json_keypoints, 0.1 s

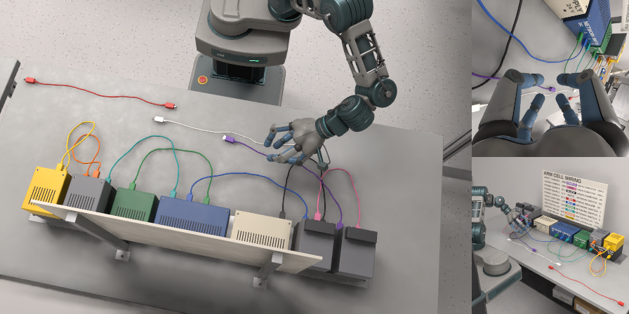R 485 204 107, 24 -67 -70, -48 -71 51, 39, tips 0 -29 157, 30 0 158, 0 29 157, -29 0 157. Base. Camera 927 152 1248, -33 -5 -94, -17 98 1
{"arm": {"points": [456.3, 284.0, 191.6, 499.6, 224.5, 92.3, 471.2, 182.6, 122.6], "thumb": [0.0, -29.2, 157.4], "index": [29.8, 0.0, 157.7], "middle": [0.0, 28.8, 157.0], "ring": [-29.3, 0.0, 157.4]}, "base": [0.0, 0.0, 0.000]}

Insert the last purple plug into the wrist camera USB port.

{"arm": {"points": [455.0, 254.4, 186.4, 488.5, 188.0, 87.6, 452.9, 151.6, 117.9], "thumb": [0.0, -29.0, 157.4], "index": [29.7, 0.0, 157.7], "middle": [0.0, 29.1, 157.2], "ring": [-30.1, 0.0, 157.5]}}
